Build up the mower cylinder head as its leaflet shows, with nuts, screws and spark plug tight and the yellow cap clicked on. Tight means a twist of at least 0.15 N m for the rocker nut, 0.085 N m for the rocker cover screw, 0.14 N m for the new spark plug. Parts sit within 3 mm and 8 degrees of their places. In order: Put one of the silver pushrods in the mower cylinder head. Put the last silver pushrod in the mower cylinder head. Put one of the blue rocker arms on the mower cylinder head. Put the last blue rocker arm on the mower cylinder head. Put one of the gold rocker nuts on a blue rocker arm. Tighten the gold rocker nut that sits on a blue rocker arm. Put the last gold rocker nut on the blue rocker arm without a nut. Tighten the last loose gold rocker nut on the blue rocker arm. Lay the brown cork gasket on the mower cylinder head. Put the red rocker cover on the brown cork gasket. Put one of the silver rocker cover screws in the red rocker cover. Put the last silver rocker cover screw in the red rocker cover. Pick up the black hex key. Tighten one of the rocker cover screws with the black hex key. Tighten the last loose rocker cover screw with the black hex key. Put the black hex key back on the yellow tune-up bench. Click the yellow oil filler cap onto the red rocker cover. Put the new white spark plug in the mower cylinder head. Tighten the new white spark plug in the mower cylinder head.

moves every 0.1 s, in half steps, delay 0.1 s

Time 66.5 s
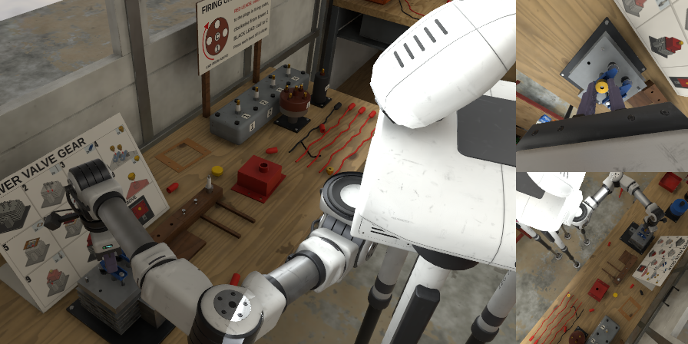C540 R434701406500600500479500598022e496652340

R498500500500616500500
R498500498500616500500
R498500498500614500500
R498500498500614500500
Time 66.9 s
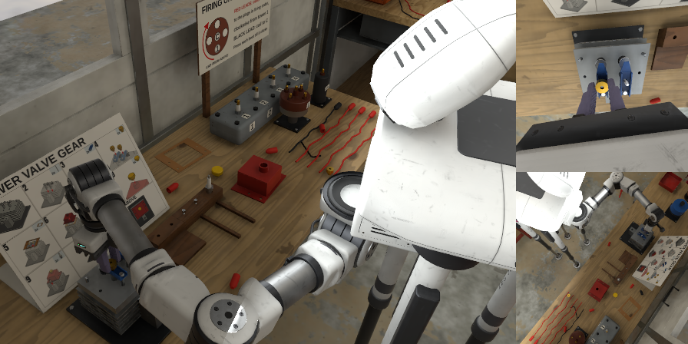C540 R435701406500600500561500579022e495656340

R498500500500616500500e500498500
R498500500500616500500
R498500498500616500500
R498500498500616500500
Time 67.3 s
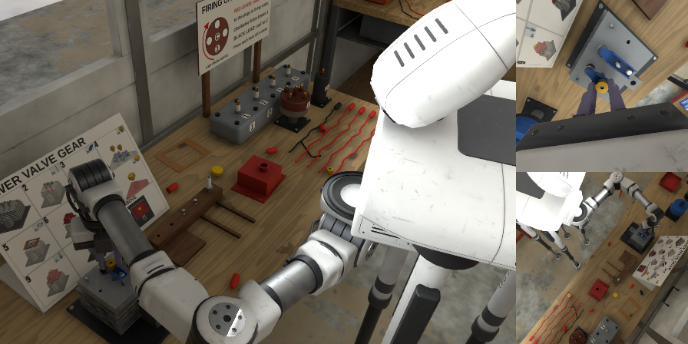C540 R435701406500600500600500505022e495658340

R498498498500614500500e504484500
R498498498500614500500e506480498
R498500498500616500500
R498500498500616500500
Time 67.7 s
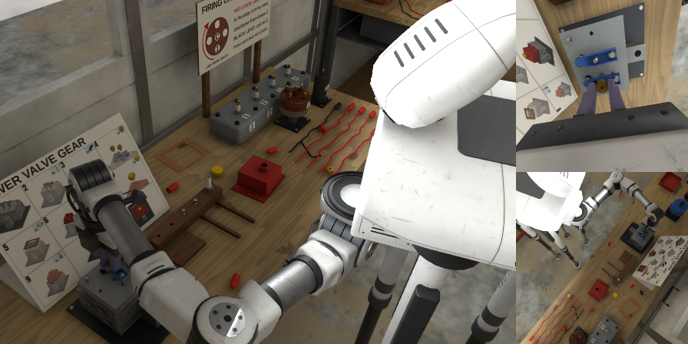C540 R434701405500600500568500427022e495657340

R498500498500614500500e500494502
R498500500500614500500e504482500
R498500500500616502500
R498498500500612502500
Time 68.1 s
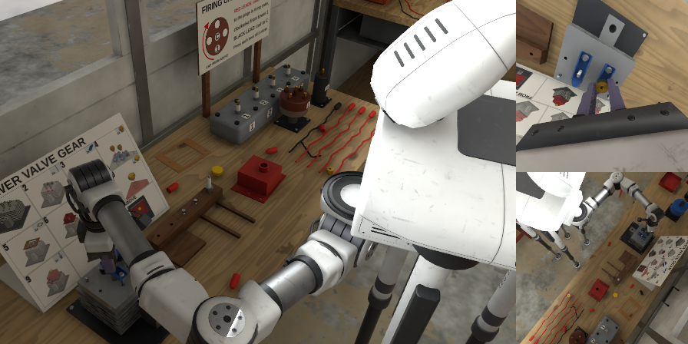C540 R434701406500600500478500402022e495657340

R498498500500576500500
R498498500500532500500
hold
hold
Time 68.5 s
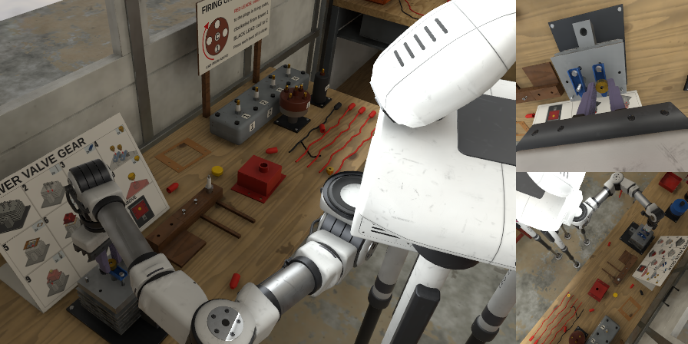C540 R434701406501600500446500416022e494658340

R498498500500498502514
R498498500500498502508
hold
hold
hold
